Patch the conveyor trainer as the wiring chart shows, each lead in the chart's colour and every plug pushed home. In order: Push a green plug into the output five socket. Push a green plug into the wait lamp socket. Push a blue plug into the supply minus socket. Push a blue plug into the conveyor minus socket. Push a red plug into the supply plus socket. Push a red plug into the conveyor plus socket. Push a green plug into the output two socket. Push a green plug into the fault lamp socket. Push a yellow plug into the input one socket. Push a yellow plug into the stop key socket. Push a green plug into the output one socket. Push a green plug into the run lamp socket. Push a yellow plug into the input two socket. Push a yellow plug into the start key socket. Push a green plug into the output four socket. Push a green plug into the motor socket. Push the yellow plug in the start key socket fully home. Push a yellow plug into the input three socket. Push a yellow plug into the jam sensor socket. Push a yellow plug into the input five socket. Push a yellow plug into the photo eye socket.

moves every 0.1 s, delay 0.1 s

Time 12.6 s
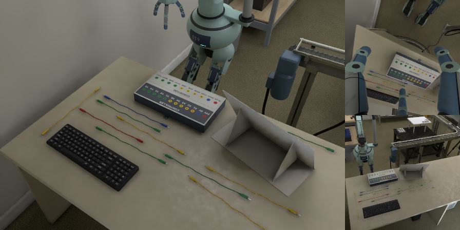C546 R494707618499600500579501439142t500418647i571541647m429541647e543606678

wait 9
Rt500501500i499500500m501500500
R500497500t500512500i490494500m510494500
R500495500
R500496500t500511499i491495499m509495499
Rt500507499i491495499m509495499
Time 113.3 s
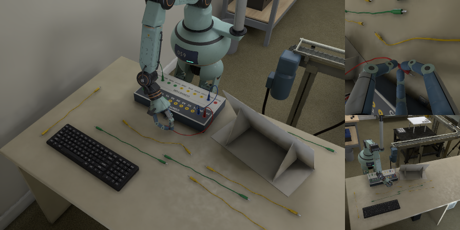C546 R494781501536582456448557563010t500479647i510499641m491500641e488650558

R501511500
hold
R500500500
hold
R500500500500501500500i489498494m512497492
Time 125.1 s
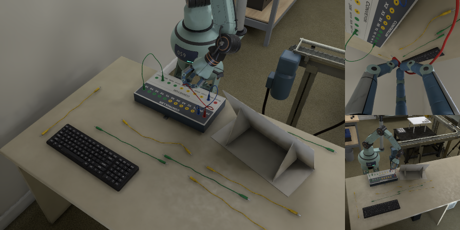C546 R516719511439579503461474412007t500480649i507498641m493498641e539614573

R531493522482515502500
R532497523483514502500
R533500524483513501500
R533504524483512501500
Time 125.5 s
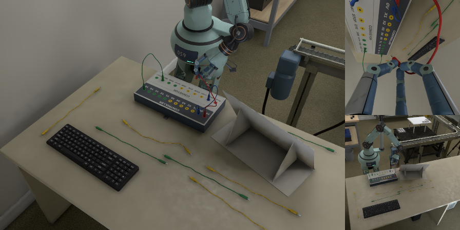C546 R528717519437578495448453429007t500480649i507498641m493498641e543610579

R533508524483512500500
R532515523484512500500
R531523522485511501500
R526533518486512502500
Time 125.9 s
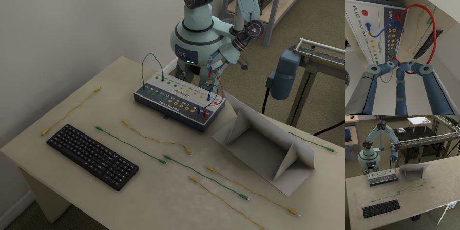C546 R542722529435575487438438453007t500480649i507498641m493498641e551609583

R520543515487514502500
R513551509488515502500
R509554506488515502500
R506549504491511502500
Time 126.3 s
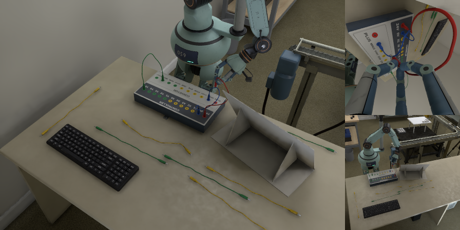C546 R550742535429569487433428479007t500480649i507498641m493498641e565620574

R504541504494507502500
R502530503497504501500
R502520502
R501510501
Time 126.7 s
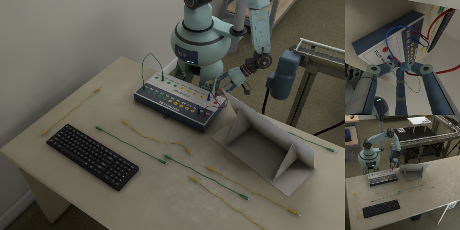C546 R552758536426566489434425492007t500480649i507498641m493498641e574636566

R500503500
hold
hold
hold
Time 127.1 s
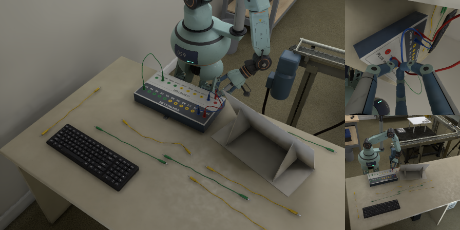C546 R552759536426567489434426491007t500480649i507498641m493498641e575638565

hold
hold
hold
hold
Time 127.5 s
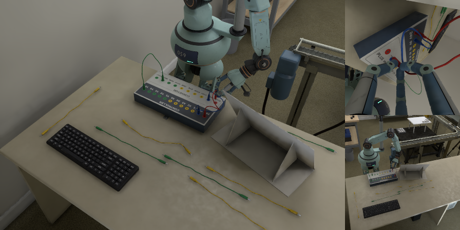C546 R552759536426567489434426491007t500480649i507498641m493498641e575638565

hold
hold
hold
hold
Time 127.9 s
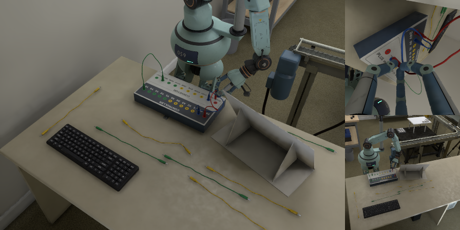C546 R552759536426567489434426491007t500480649i507498641m493498641e575638565

hold
hold
hold
hold
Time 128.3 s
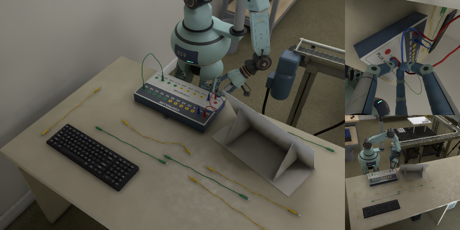C546 R552759536426567489434426491007t500480649i507498641m493498641e575638565

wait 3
R500501500500500499500
R500502500499500498500
R500503500499500497500
R500504499499500496500
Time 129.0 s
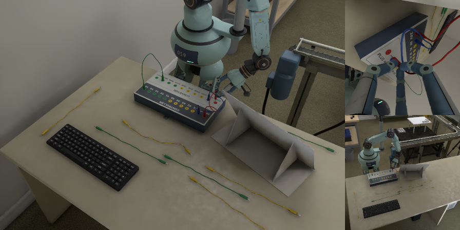C546 R552760536428568489432427492007t500480649i507498641m493498641e574637565

R500505499
R500504500
R500504500
R500503500
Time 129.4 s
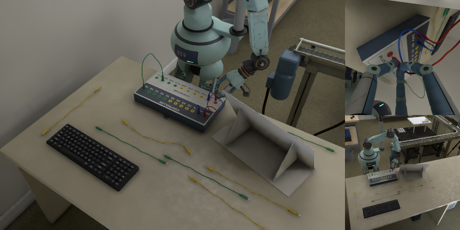C546 R552761536430570488430429493007t500480649i507498641m493498641e574637565

R500503500
R501503500
R501504500
R501504500
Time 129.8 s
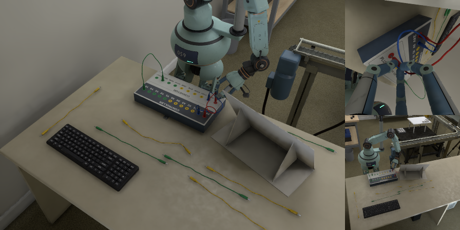C546 R552763536430570488430429493007t500480649i507498641m493498641e574638564

R501505500
R500500500
R499498500
hold
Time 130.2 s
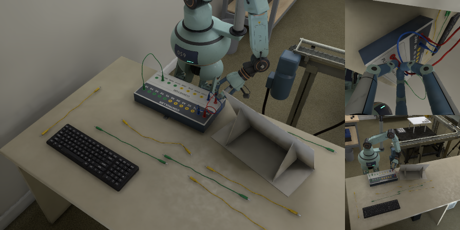C546 R553764536430570488430429493007t500481649i507498641m493498641e575639564

hold
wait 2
R500500500
R500502500
R500504500
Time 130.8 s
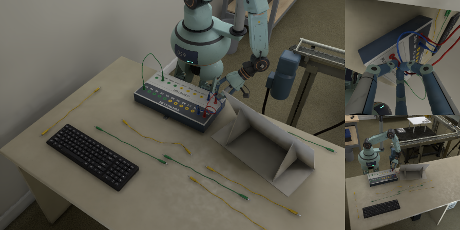C546 R552763536430570488430429492007t500480649i507498641m493498641e574639564

R500506500
R500506500
R500507500
R500508500
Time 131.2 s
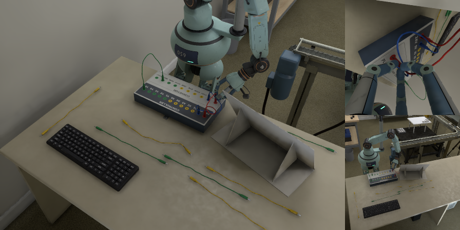C546 R552765536430570488430429493006t500481648i507499641m493499641e575640563

R500509500500500499500
R500509500
hold
hold
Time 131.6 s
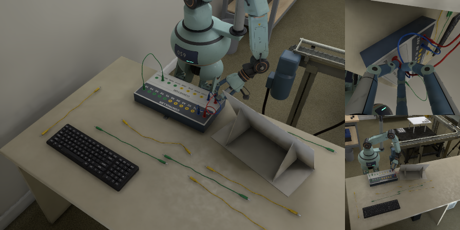C546 R553766536430570488430429493005t500483648i507501641m493501641e576641563

hold
R499503500t500501499i491498496m509498496
R499501500i508509507m492509507
R499500500t500501498i510510507m490511507
Rt500501499i511511507m489512507
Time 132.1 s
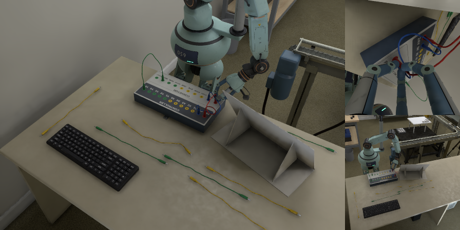C546 R553766536430571488430429493008t500484647i509503644m491503644e575641563

R499498499m494505503
R501495500m500499500
R504491501i501500500m503497498
R508488501i500499500m503497498
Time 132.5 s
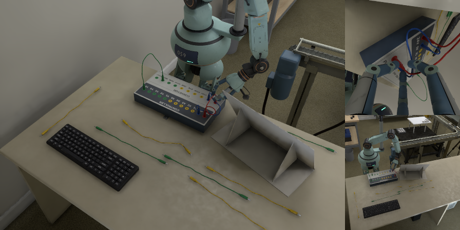C546 R553765536430571488430429493023t500484647i517512649m483511649e575640563

R513483502i499498500
R515478502i497497498
R507473498500500499500
R495468492501501497500
